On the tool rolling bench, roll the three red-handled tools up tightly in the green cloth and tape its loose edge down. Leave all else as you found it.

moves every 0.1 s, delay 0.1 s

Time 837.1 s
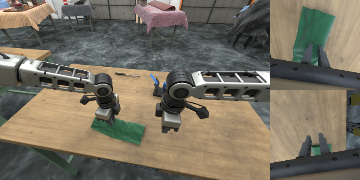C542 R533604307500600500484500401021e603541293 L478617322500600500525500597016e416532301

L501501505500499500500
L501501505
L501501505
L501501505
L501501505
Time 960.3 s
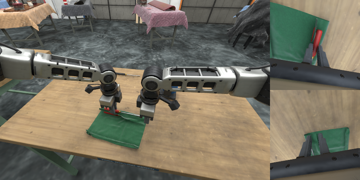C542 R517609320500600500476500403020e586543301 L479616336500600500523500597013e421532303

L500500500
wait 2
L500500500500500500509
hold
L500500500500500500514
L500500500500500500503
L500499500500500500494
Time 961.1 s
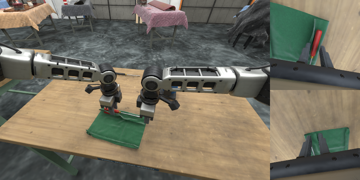C542 R517609320500600500476500403020e586543301 L479616336500600500523500597016e421532303

hold
hold
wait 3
R500500499 L500496500500500500505
L500492500500500500504
R500500498 L500491500
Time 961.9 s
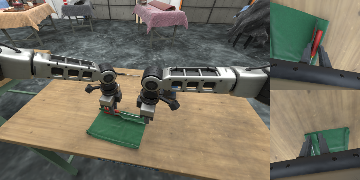C542 R517609320500600500476500403020e586543301 L479615336500600500523500597026e421531303

R499500497500500500505 L499492499
R497500494 L497494496e497492498
R494500491e496498502 L496495492
R492501488 L495496486
R491502485 L493497483
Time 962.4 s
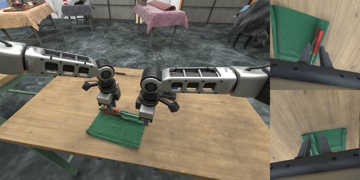C542 R515608316500600500476500403025e585543301 L477610333500600500523500597025e418527302

R489503484 L492500480499501500500
R487503484500500500504 L492501478499501500504
R486503484 L491501476
R485503484500499500500 L491501475
R485503485 L491502476
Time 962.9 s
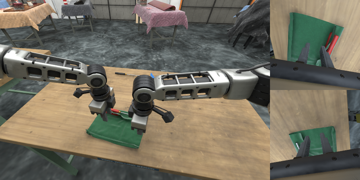C542 R509610307500600500476500403029e579545303 L473610321500600500524500597029e410526297

R486504485 L492503477500501500500
R487504487 L493503480
R489504489500499500500 L494504483e493498495
R493505492 L495505486500500500503
R495505493500499500500 L496505488
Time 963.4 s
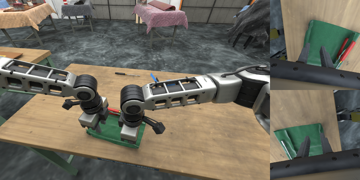C542 R502612300500600500478500403029e573547304 L469612310500600500524500597029e405526294

R496505494 L497505490499501500496
R496505495500499500500 L498506491
R497505496 L499506493
R499505497 L499505495
L500503498
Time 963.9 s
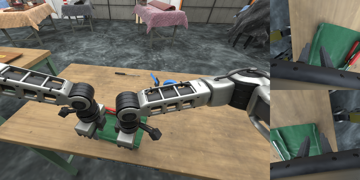C542 R500615297500600500479500402029e571549303 L468615305500600499525500597028e404527293

R500501500
L500500500
hold
R500500500500499500503 L500501500500500500503
R500503499500500500500 L500503500
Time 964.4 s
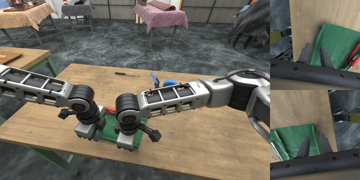C542 R500615297500600500479500402030e571549303 L468615305500600499525500597031e404528293

R500506498500501500495 L501506499500501500495
R500507498500501500500 L501506499
R500507498500501500500 L500506499500500500496
R500505498 L500505500
R500503499500501500500 L500503500
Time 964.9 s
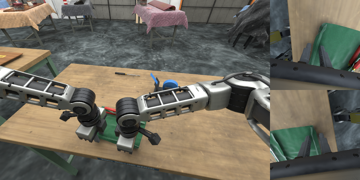C542 R500619296500600500478500403025e571551303 L468619304500600499526501597024e405530294

hold
R500500500500501500503
R500500500500500500495 L500500500500500500496
R500500501
hold
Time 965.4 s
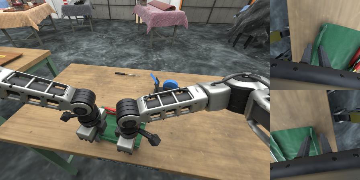C542 R500619296500600500477500403020e571551303 L468619304500600499526500597020e405530294

hold
R500500501500500500496 L500500501500501500496
hold
R500500502500500500496 L500500502500500500496
R500500502 L501500502
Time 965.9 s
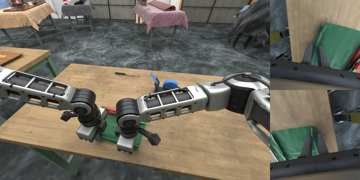C542 R500619297500600500477500403012e571551303 L468619305500600499527500596012e405530294

R500500503500500500497 L501500502500500500497
R501500503 L501500502
R501500502500500500497 L501500502500500500497
R501500502 L501500502
R501500502500500500505 L501500502
